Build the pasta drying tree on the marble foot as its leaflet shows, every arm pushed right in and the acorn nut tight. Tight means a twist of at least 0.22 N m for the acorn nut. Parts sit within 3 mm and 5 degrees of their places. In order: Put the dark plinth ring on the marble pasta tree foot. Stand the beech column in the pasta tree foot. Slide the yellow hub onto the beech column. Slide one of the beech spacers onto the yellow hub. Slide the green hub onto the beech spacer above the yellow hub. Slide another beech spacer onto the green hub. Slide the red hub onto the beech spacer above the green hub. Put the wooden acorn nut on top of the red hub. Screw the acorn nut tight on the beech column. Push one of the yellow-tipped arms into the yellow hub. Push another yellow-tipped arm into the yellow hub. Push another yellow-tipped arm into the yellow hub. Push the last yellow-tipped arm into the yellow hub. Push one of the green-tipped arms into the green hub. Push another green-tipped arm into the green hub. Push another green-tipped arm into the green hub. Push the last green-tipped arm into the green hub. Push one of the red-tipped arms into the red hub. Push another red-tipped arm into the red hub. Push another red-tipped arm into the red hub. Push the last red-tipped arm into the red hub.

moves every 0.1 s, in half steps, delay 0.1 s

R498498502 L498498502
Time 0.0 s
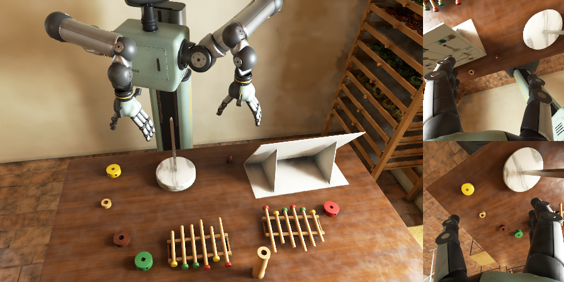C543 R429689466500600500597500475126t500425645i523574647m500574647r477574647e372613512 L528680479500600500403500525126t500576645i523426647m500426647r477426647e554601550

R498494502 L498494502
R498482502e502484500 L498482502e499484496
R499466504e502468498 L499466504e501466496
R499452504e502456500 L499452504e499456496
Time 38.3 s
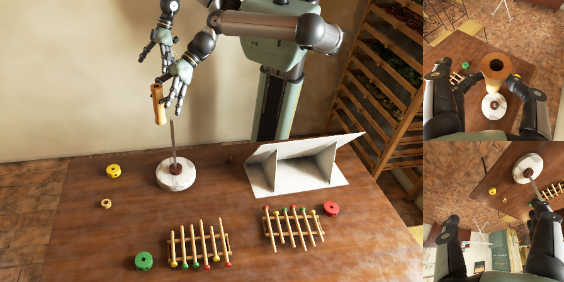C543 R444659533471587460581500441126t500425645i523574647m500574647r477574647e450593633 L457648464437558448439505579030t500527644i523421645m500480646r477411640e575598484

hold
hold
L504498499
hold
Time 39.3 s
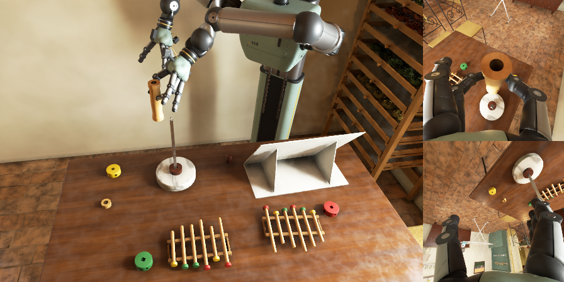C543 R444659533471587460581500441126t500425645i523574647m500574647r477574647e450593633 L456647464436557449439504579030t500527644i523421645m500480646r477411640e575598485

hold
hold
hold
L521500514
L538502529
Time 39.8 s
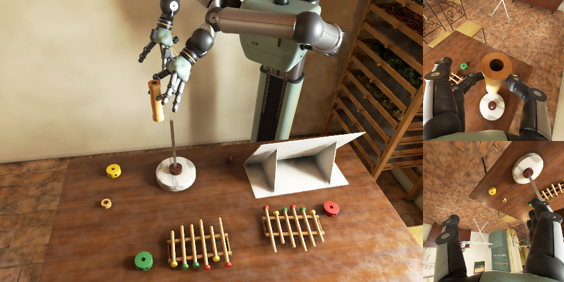C543 R444659533471587460581500441126t500425645i523574647m500574647r477574647e450593633 L457647464436557449439504579030t500527644i523421645m500480646r477411640e576598484

L548502535
L545504534502500500500
L533512524
L519518513
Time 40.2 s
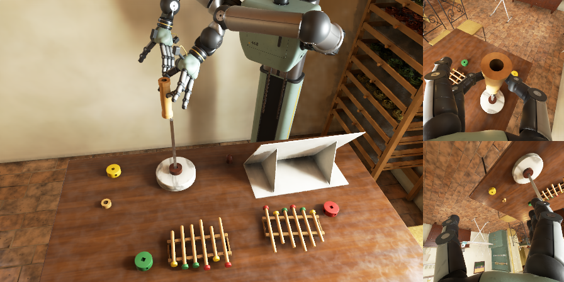C543 R444659533471587460581500441126t500425645i523574647m500574647r477574647e450593633 L466649471436558449440503580030t500527644i523421645m500480646r477411640e580596482

L509522504
L504522501
L502522502
L504520501
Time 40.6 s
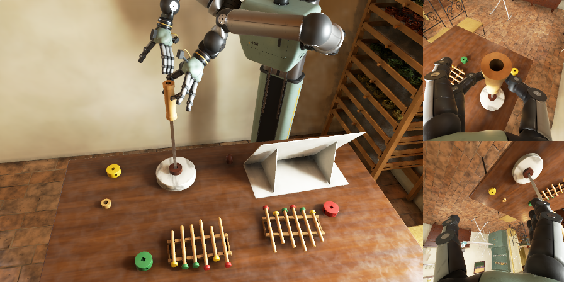C543 R444659533471587460581500441126t500425645i523574647m500574647r477574647e450593633 L467654472436558449439504579030t500527644i523421645m500480646r477411640e580598481

L504516501
L504514499
L502510500
hold
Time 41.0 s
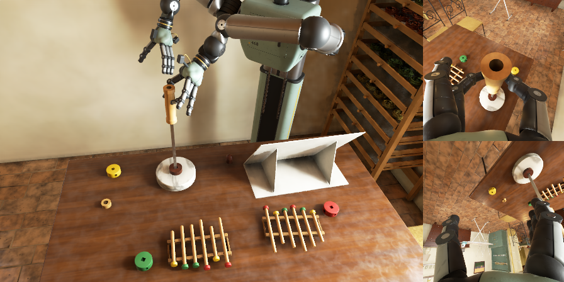C543 R444659533471587460581500441126t500425645i523574647m500574647r477574647e450593633 L467658472436558449439503580030t500527644i523421645m500480646r477411640e579600480

L504498501
hold
hold
hold
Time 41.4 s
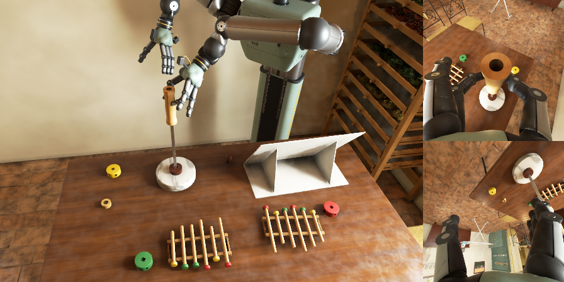C543 R444659533471587460581500441126t500425645i523574647m500574647r477574647e450593633 L467658472436558449439503580030t500527644i523421645m500480646r477411640e579600480

L504520499
L504542501
L504560501
L504564499
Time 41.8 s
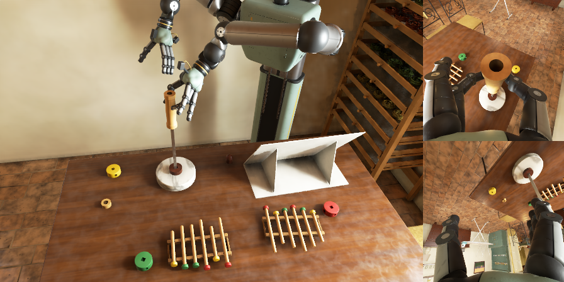C543 R444659533471587460581500441126t500425645i523574647m500574647r477574647e450593633 L467666472436558449439503579030t500527644i523421645m500480646r477411640e578604479

L504568499t500471488m500537481
L504568501
L505566503
L505566503e489534496
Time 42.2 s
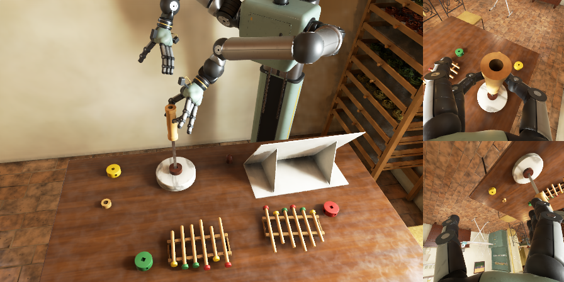C543 R444659533471587460581500441126t500425645i523574647m500574647r477574647e450593633 L467681472436558449439503579030t500527644i523421645m500480646r477411640e576612477

L504568501e487532498
L504568501
L504568501
L504566499
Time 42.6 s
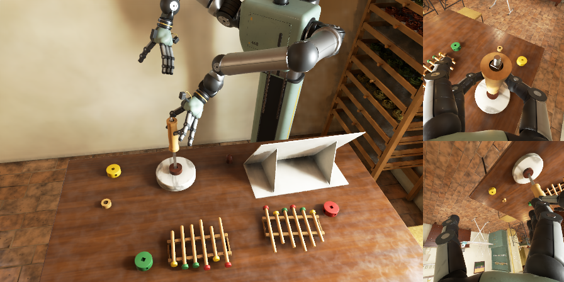C543 R444659533471587460581500441126t500425645i523574647m500574647r477574647e450593633 L467696472437558449439504579030t500527644i523421645m500479646r477411640e573620477

L504566499
L504566501
L504566501
L504566501
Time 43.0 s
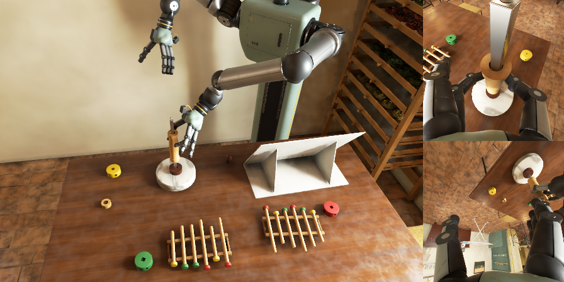C543 R444659533471587460581500441126t500425645i523574647m500574647r477574647e450593633 L467711472437558449439504579030t500527644i523421645m500479646r477411640e571628477

L504556499
L504542499
L504522501
L504506501
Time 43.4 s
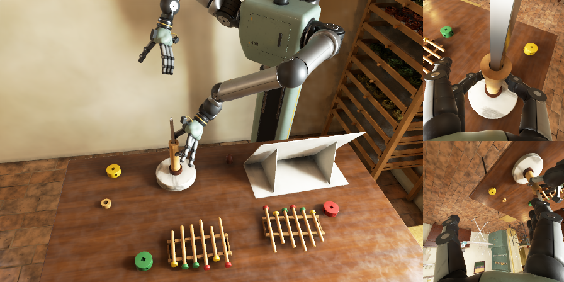C543 R444659533471587460581500441126t500425645i523574647m500574647r477574647e450593633 L467721472436558449439503579030t500527644i523421645m500479646r477411640e569633478

hold
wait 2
Ri500505498r500505498
Ri500514493r500514493
Ri500523487r500523487
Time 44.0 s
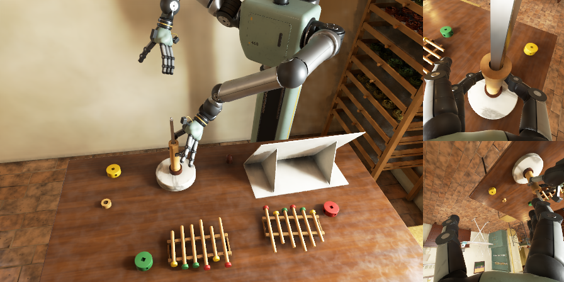C543 R444659533471587460581500441126t500425645i523578645m500574647r477578645e450593633 L467721472436558449439503579030t500527644i523421645m500479646r477411640e569633478

hold
Ri500513491r500513491
Ri500509492r500509492
hold
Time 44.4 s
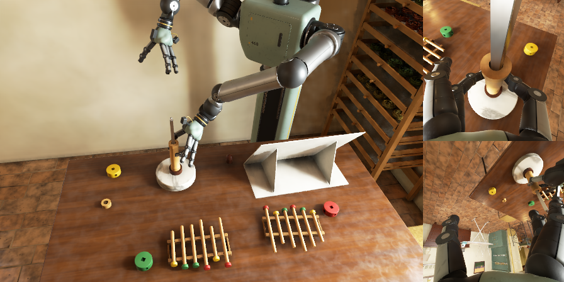C543 R444659533471587460581500441126t500424645i523598633m500574647r477598633e450593633 L467721472436558449439503579030t500527644i523421645m500479646r477411640e569633478

Ri500505496r500505496
R502500498500498502500t500502500m500499500 Lt500478492m500529487
R494518489504488507500t500505500m500495500 Lt500492498m500511497
R484536479505474513500t500508500m500492500 L509500502t500501500m500500501
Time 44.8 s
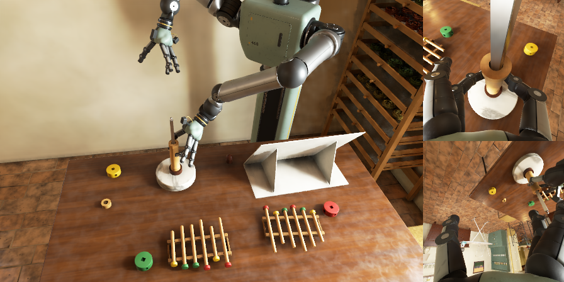C543 R443661532470587460583502444126t500426645i523603628m500572647r477603628e449594632 L467721472436558449439503579030t500527644i523421645m500479646r477411640e569633478

R475554468508458521500t500510500m500490500 L523492514m500499500
R470564461510448529500t500511500m500489500e473546477 L542482526
R470564461510442533500t500509500m500489500e469560476 L553470532t500500499m500500499
R471560465511440535500t500507499m500489499e476554480 L558462527t500503500i500492496m500495500r500495497
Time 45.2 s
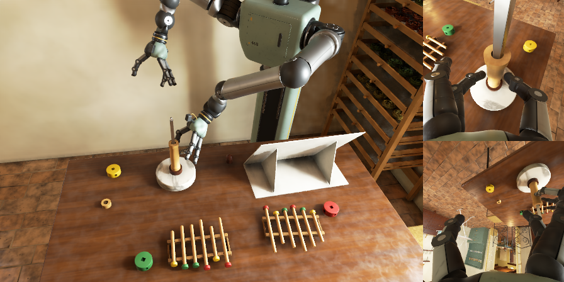C543 R436674524470584455595522478103t500438646i523603629m500559647r477603629e444602628 L474718477436558449439503580032t500528644i523421645m500478646r477411640e573631475

R471556467511440537500t500506499m500490499e480550483 L559454509502498500500t500508501i500487492m500490501r500494496
R473554467511442537500t500506500m500496500e483546485 L558446486502496500500t500511501i500487492m500487501r500489491
R475552466512442538500t500507500m500497500e487536484 L561436468502494500500t500513501i500489492m500486501r500491493
R475552468512442540500t500500501i500499501m500494500r500499501e489534484 L567428458504494497500t500511500i500488491m500489500r500492493
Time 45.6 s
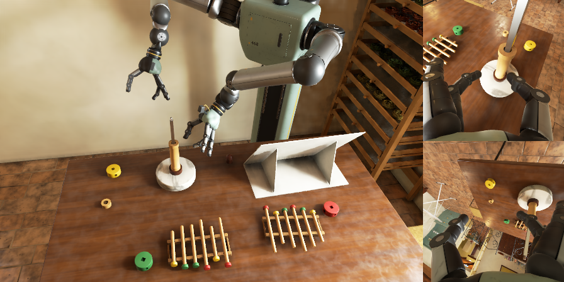C543 R430686517469580449585547522089t500444645i523603629m500551646r477603629e441611625 L487707475438559448438503578053t500537645i523407637m500466647r477403634e584624470

R476550470512444540500t500508501i500496504m500479499r500496504e489538486 L570420452504494497500t500506500r500495495
R476550470512444540500t500499499i500499500m500499500r500499500 L572418449504494497500t500502500
R478548470512444542500t500503499m500505500e492532481 L571420447504492497500i500497497r500496496
R478546472513444544500t500503499i500501499m500509500r500501499e492536481 L575422447506492497500r500496496
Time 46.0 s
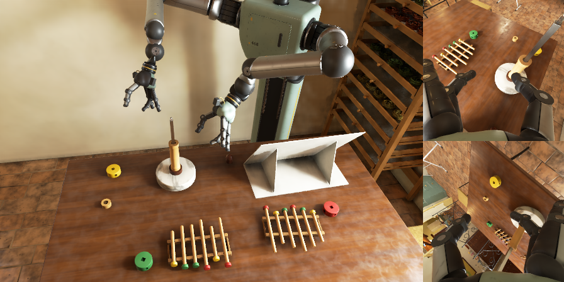C543 R424698510467576444551564558080t500447645i523600632m500544647r477600632e439618621 L502690464441561447434502575065t500543645i523399630m500459647r477402633e603613466

R476546472513446544500t500503500i500504496m500505500r500504496e494532479 L581424447506492497500i500499499r500496496
R476546470513448544500t500502500i500504496r500504496e494538481 L588428448504492497500
R478548470513448546500r500504496e495538476 L592434447504490497500
R478550472514448548500i500502498r500502498e495542476 L594438447504492497500
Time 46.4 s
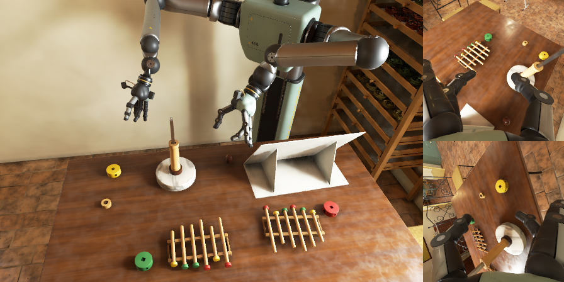C543 R418708503466571439501566576081t500449645i523599632m500548647r477599632e438626617 L520675452446564446430500571066t500543645i523397629m500459647r477402633e626607467

R476550470514448548500e496538470 L596442449504492497500r500496496
R473550469514450548500i500502498e500534467 L594448451504492497500r500494494
R473554467514450550500e500538459 L593456455504494497500
R473558467514452550500e502544461 L588460460502494498500
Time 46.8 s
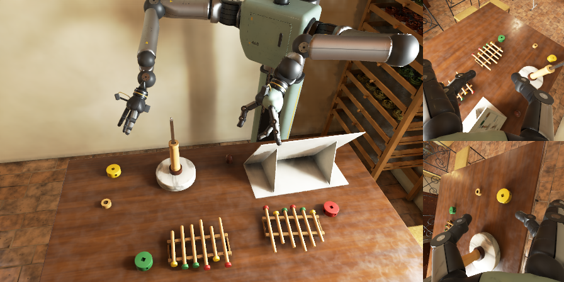C543 R412720496465566434451548573082t500450645i523598633m500548647r477599633e437634611 L540664442449566445426500568066t500543645i523397629m500459647r477401633e650608472

R473558465514454550500i500502498r500503498e507548452 L571468470502496498500r500496496
R468562463514454552500 L549480482
R468562461514456550500r500504496 L527490491
R468560461513462546500
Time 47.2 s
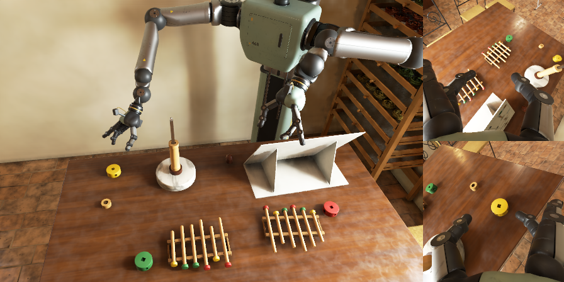C543 R405734488465561429417515554082t500450645i523596635m500548647r477601631e439642600 L552659437451567445425500566066t500543645i523397629m500459647r477401633e661612476

R473552469509470537500r500502498 L500498502500498500500
R481540475505478527500 Lr500496496
R491520487503490514500
R500504498
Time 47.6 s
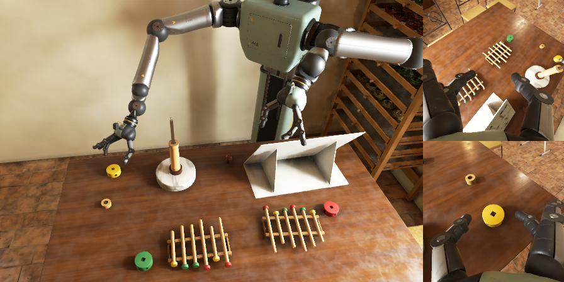C543 R400743482465558426408494540082t500450645i523596635m500548647r477603629e443649590 L551660437451567444425500566066t500543645i523397629m500459647r477402633e660612476

R500496502500500500500
Lr500496496
hold
hold
hold
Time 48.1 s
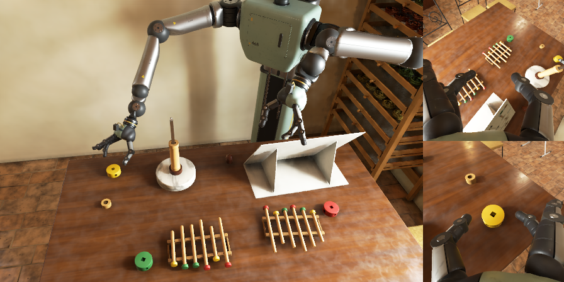C543 R400743482465558426408494540082t500450645i523596635m500548647r477603629e443649590 L552660437451567444425500566066t500543645i523397629m500459647r477402633e660612476

L500498502r500496496
R501496504 L498498502r500494494
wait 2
L501498504r500496496
R500498502
R500502500t500502500i500507494m500498500
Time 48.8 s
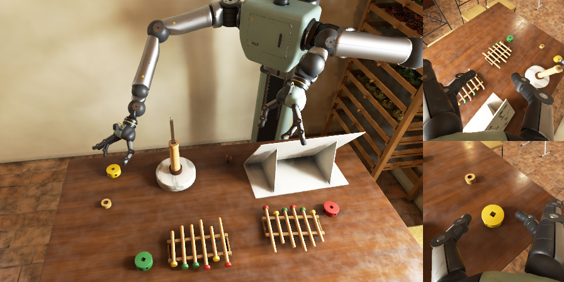C543 R400742482465558426408494540082t500450645i523596635m500548647r477603629e442649590 L551659437451567444425500566066t500543645i523397629m500459647r477401633e660612476

R496516491t500501500m500499500
R490530480t500508500i500505496m500487500r500498502
R490538480t500501500i500504497m500499500r500500501 Lr500496496
R493536485m500499500
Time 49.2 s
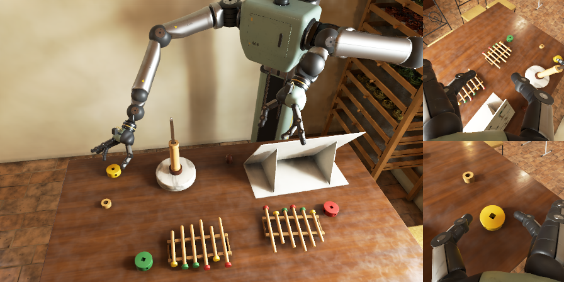C543 R398748479465558426408495539071t500453645i523601631m500542647r477602629e446655585 L551659437451567444425500566066t500543645i523397629m500459647r477402633e660612476

R496534493t500501500
R500530498t500501500i500502498
R502518500r500501499 Lr500496496
hold
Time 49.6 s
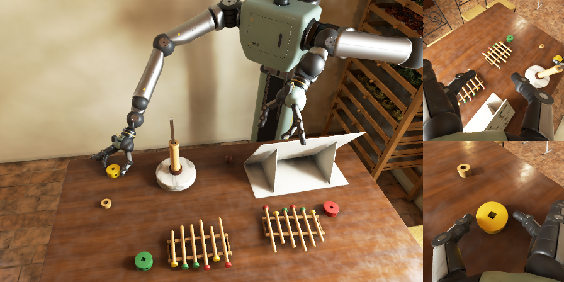C543 R398755477465558426408495539074t500453645i523601631m500544647r477601630e449662582 L551659437451567444425500566066t500543645i523397629m500459647r477402633e660612476

hold
R500498502
Rr500502498 Lr500496496
Ri500502498m500498500 Lr500494494
Rt500504500m500495500r500501499
hold
Rt500504500m500495500 Lr500496496
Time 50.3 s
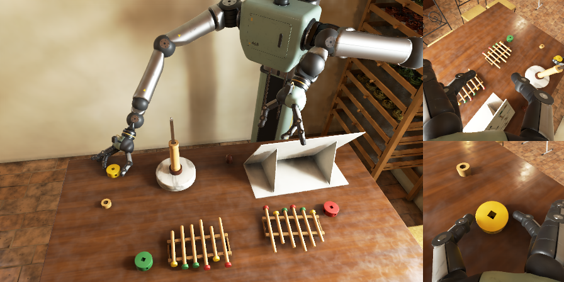C543 R398755477465558426408494540070t500455645i523600631m500542647r477601631e449662581 L551659437451567444425500566066t500543645i523397629m500459647r477401632e660612476

Rt500504500m500495500r500502498
Rt500504500m500495500
Rt500505500m500495500
Rt500505500m500495500
Rt500505500m500495500 Lr500496496
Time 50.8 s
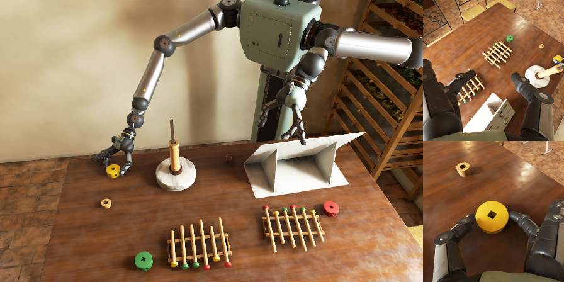C543 R398755477465558426408494540056t500461645i523600631m500534647r477600631e449662581 L551659437451567444425500566066t500543645i523397629m500459647r477402633e660612476

Rt500500499m500499500
Rt500510498i500501499m500484496r500501499
Rt500521495i500498501m500468489r500498501
Rt500530492i500495504m500457482r500495504 Lr500496496
Rt500530491i500494505m500460483r500494505
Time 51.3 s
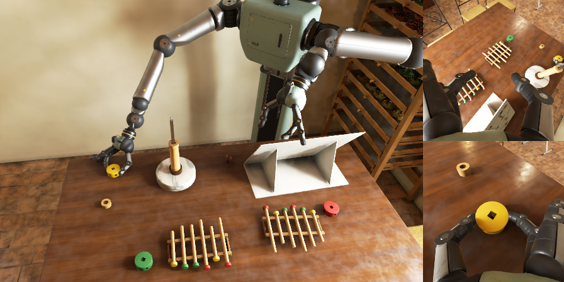C543 R398755477465558426408494540052t500462645i523596635m500531646r477596635e449662581 L551659437451567444425500566066t500543645i523397629m500459647r477402633e660612476

Rt500532491i500495503m500459483r500495503
Ri500497502r500497502
R500494502t500531491i500497502r500497502 Lr500496496
R500482502i500494503r500494504 Lr500494494
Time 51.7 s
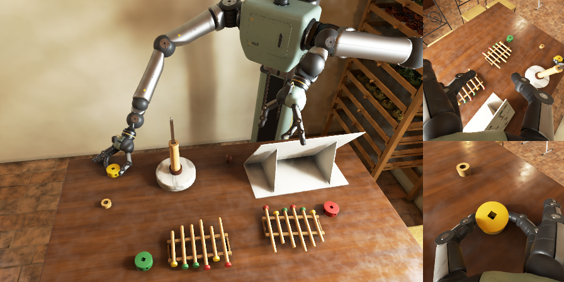C543 R398755477465558426408494540051t500463644i523590639m500531646r477591638e449662581 L551659437451567444425500566066t500543645i523397629m500459647r477402633e660612476

R500466502
R502454502
R501452504i500495503 Lr500496496
R500456502i500494503
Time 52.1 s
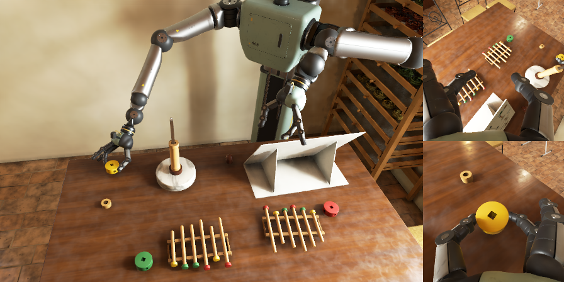C543 R398747477465558426408494540051t500463644i523584642m500531646r477586642e446655584 L551659437451567444425500566066t500543645i523397629m500459647r477401632e660612476

R500464502
R502478502
hold
Lr500496496
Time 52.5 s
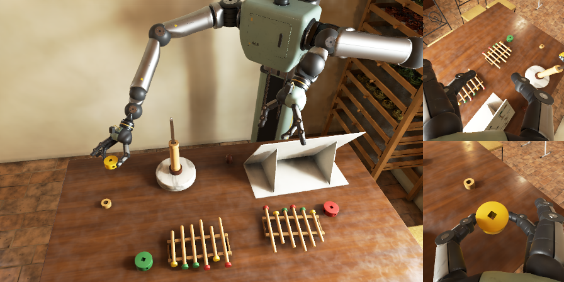C543 R398742477465558426408494540051t500463644i523579645m500531646r477586642e444651586 L551659437451567444425500566066t500543645i523397629m500459647r477402633e660612476

hold
R502494502
R510476500
R520454496500502500500 Lr500496496
R529430494500506500500
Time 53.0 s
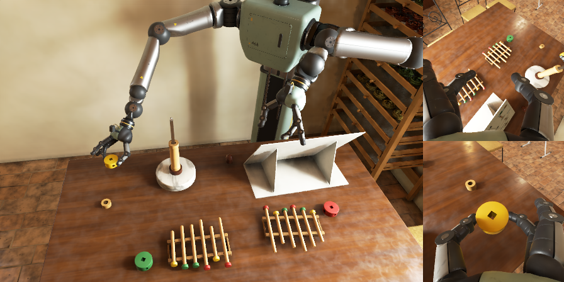C543 R399737477464558427409494540051t500463644i523579645m500531646r477586642e443647587 L551660437451567444425500566066t500543645i523397629m500459647r477402633e660612476

R535414493500508500500
R541402490500510500500
R545398489502510500500 Lr500496496
R547398489502512500500
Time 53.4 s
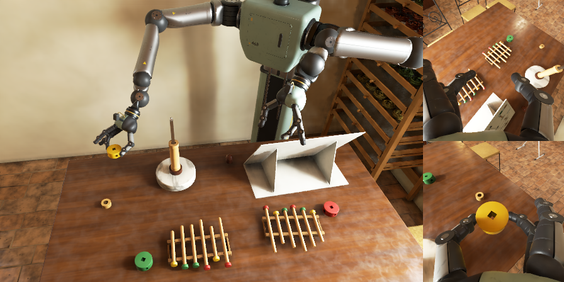C543 R408718475459558429412494546051t500463644i523579645m500531646r477586642e441634591 L551659437451567444425500566066t500543645i523397629m500459647r477402633e660612476

R547400491500512500500e505444493
R551400490500514500500e511442484
R555400489500514500500 Lr500496496
R559406490502514500500
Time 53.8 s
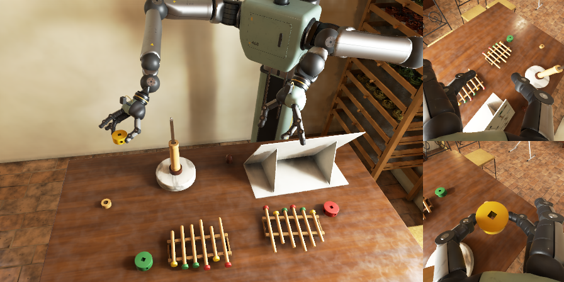C543 R418696472453558433416494555051t500463644i523579645m500531646r477586642e443622590 L551660437451567444425500566066t500543645i523397629m500459647r477402633e660611476

R559406490502514500500
R565406487500512500500
R569412487500512500500
R578420485500514500500 Lr500496496
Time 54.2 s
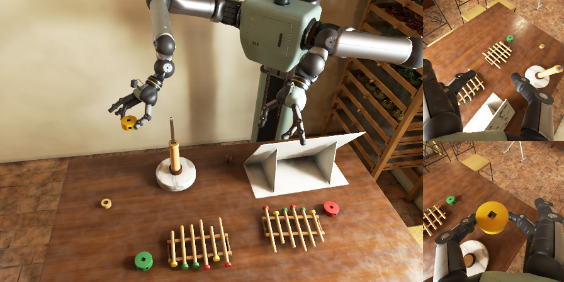C543 R432677470447558438422494562051t500463644i523579645m500531646r477586642e448612584 L551659437451567444425500566066t500543645i523397629m500459647r477403634e660611476

R586432483500512500500
R590454482500510500500
R584478483500510500500
R569496487
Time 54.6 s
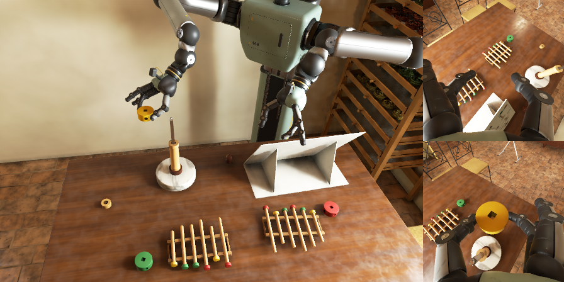C543 R450667466442557442427494568051t500463644i523579645m500531646r477586642e458605571 L551660437451567444425500566066t500543645i523397629m500459647r477403634e660611476

R549506492500504500500 Lr500496497
R524506499
R509500502500502500500
R501498504 Lr500496496
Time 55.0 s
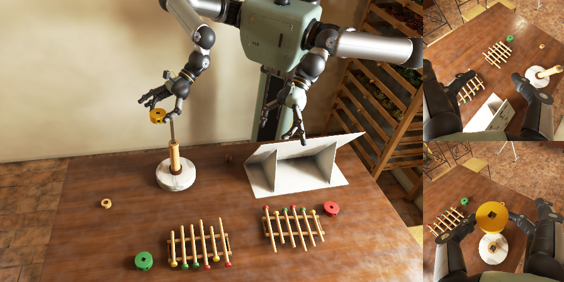C543 R457668464441557443428494569051t500463644i523579645m500531646r477586642e462605565 L551660437451567444425500566066t500543645i523397629m500459647r477401632e660611476

hold
Lr500496497
hold
hold
Lr500499499
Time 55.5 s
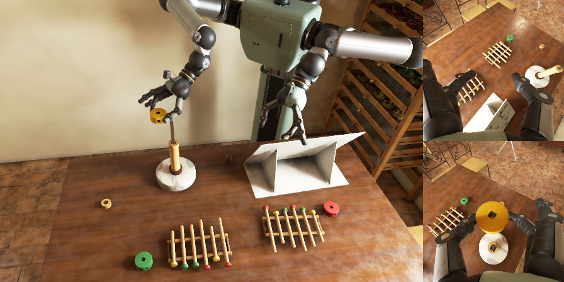C543 R457668464441557444428494569051t500463644i523579645m500531646r477586642e462605565 L551660437451567444425500566066t500543645i523397629m500459647r477398630e660611476

hold
R499498506
hold
R499498504
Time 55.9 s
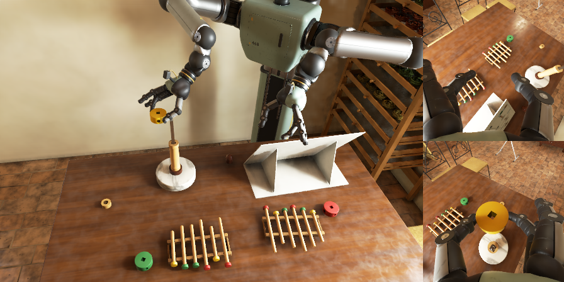C543 R457668465441557444428494569051t500463644i523579645m500531646r477586642e462605565 L551660437451567444425500566066t500543645i523397629m500459647r477398629e660611476

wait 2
R516500517e510480500
R533504532500498500500e518464500
R541504541e521462502
R541506541e522468500
